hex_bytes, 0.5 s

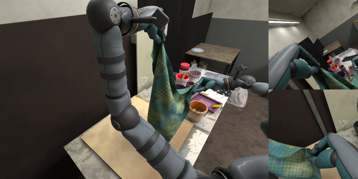R 298 406 546, -85 44 -30, -35 -4 94, 0, tips 15 41 125, 24 47 125, 5 48 125, -10 43 56, -22 42 51. L 77 113 435, 39 77 49, -44 63 -64, 0, tips 16 -40 125, 25 -48 125, 8 -50 126, -10 -43 56, -22 -42 51. Camera 803, -2 58 81, 100 3 0

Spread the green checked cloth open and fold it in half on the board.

B346F96F46783C0728FFF80080080080080080080080080080080080080080080059BB5671174D64F5B7FFE800800800800800800800800800800800800800800800
